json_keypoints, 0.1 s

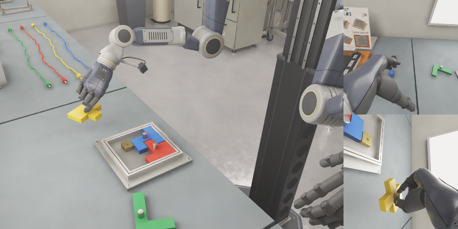R 575 -245 101, 43 -31 -85, 59 80 0, 4, tips 15 33 124, 16 58 125, 7 45 63, -10 42 56, -22 41 51. L 409 409 246, 16 -57 -81, -94 -34 5, 96, tips 15 12 123, 21 -106 124, 4 -106 125, -13 -107 122, -28 -104 102. Base. Camera 828 600 644, -46 -69 -56, -84 55 1
{"right": {"points": [523.4, -207.7, 202.0, 568.3, -255.0, 100.6, 582.4, -235.9, 100.7], "thumb": [15.1, 32.8, 124.1], "index": [16.1, 57.6, 125.2], "middle": [6.9, 45.3, 62.7], "ring": [-10.4, 42.2, 56.1], "little": [-21.9, 41.4, 51.1]}, "left": {"points": [390.2, 477.4, 342.7, 354.9, 389.2, 249.1, 463.8, 428.6, 242.8], "thumb": [15.0, 12.0, 123.1], "index": [21.1, -105.7, 124.2], "middle": [4.0, -106.2, 125.3], "ring": [-12.6, -106.9, 121.5], "little": [-28.2, -104.4, 102.2]}, "base": [0.0, 0.0, 0.000]}

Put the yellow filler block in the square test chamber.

{"right": {"points": [508.9, -188.7, 202.1, 562.7, -226.3, 101.2, 571.9, -208.6, 101.4], "thumb": [15.9, 43.9, 120.4], "index": [17.6, 47.8, 122.1], "middle": [6.8, 44.5, 63.2], "ring": [-10.2, 42.1, 56.2], "little": [-21.3, 40.7, 51.2]}, "left": {"points": [389.9, 477.4, 342.8, 354.6, 389.3, 249.3, 463.5, 428.7, 243.0], "thumb": [15.0, 11.9, 123.1], "index": [21.1, -105.6, 124.2]}, "base": [-0.1, 0.2, 0.000]}
